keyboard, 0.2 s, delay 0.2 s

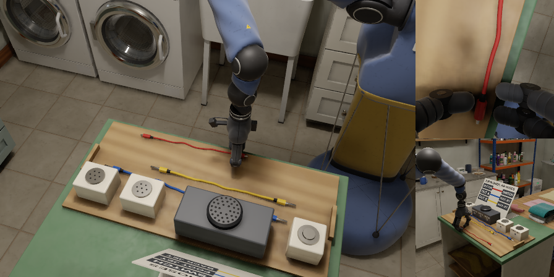R 94 990 756, 0 100 0, 12 0 99, 23, tips 0 -24 159, 15 22 160, -15 22 160. Base. Camera 1858, 0 77 64, 100 -1 0

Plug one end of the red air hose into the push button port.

> d1 f3
